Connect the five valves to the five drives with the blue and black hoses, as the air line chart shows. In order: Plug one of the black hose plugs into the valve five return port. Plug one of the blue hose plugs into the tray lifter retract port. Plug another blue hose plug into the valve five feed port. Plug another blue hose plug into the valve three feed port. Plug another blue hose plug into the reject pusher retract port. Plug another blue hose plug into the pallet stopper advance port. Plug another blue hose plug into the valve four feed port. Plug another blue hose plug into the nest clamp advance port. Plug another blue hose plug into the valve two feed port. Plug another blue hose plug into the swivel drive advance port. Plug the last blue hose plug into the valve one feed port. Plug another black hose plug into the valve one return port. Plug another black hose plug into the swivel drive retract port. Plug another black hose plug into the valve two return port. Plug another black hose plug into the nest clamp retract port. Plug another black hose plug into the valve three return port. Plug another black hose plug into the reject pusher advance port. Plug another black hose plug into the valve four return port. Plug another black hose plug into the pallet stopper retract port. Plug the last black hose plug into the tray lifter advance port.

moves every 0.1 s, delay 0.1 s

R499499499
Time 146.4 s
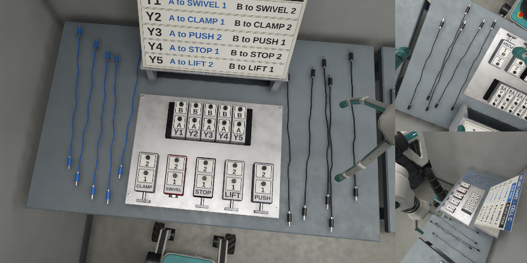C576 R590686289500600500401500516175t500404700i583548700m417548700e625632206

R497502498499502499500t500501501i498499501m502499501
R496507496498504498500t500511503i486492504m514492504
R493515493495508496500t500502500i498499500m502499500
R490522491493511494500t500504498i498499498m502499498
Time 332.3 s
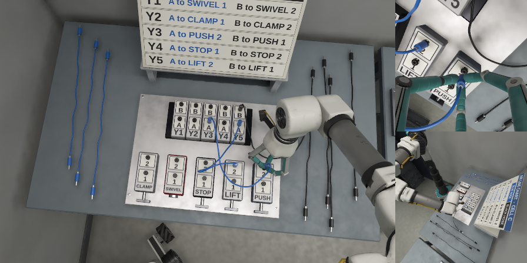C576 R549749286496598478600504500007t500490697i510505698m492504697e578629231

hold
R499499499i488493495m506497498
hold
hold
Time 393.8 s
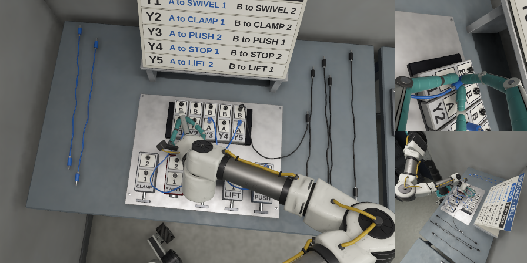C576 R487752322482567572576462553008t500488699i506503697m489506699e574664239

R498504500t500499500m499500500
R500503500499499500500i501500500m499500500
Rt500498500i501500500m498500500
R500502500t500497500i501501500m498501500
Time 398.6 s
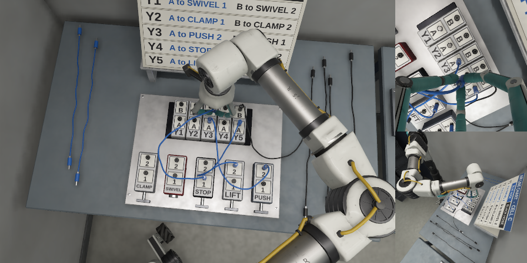C576 R511727321500600499591500542008t500489698i509505698m491504697e568651253

R518508502485500501500
R514519501489500500500t500508497i487493495m512494496
R511529500
R507534499497500500500
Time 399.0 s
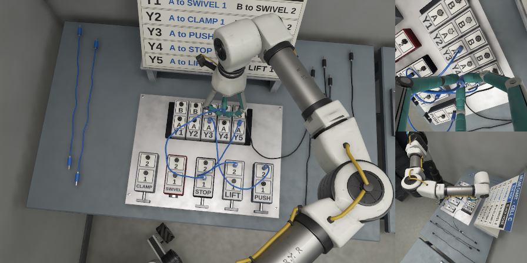C576 R517730321498598480591510541007t500490698i509505698m491504698e564649259

R504533498
R502527498
R501520498
hold
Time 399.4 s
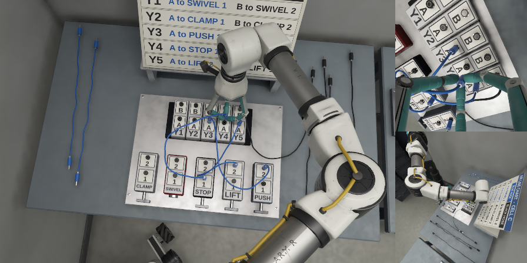C576 R519742321498597477591511541007t500490698i509505698m491504698e562649261

hold
hold
hold
hold
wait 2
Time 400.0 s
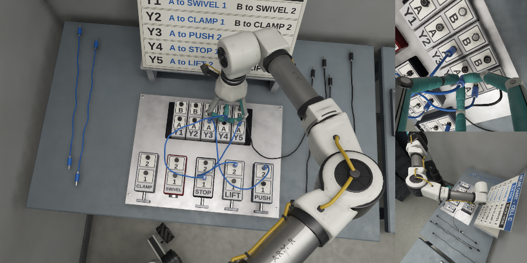C576 R519745321498597477591511541007t500490698i509505698m491504698e562649261

hold
R499500498502502502500
R499502497504504504500
R499505496505506506500
R499506496506506506500
hold
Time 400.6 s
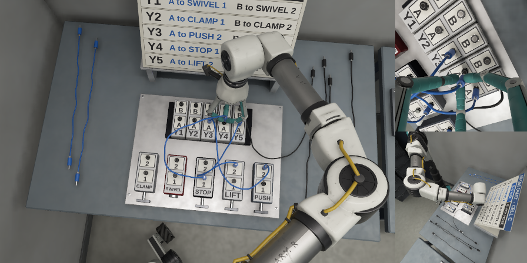C576 R519746321494598481592513538007t500490698i509505698m491504698e564649258

hold
hold
hold
hold
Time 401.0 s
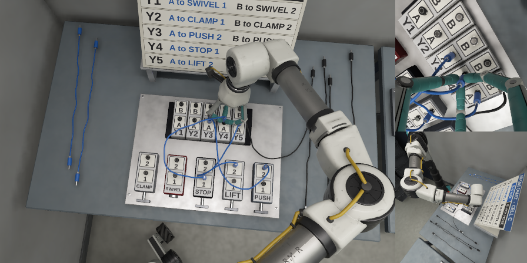C576 R518747321490598484593515535007t500490698i509505698m491504698e566650256

hold
R500499498
R501500498
hold
R501501497
R500501497
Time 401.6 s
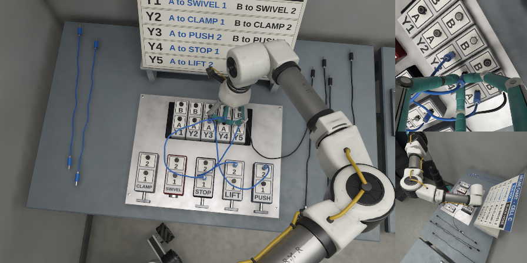C576 R519747321490598484592515535007t500490698i509505698m491504698e566650256

R500502497
hold
R500501498
hold
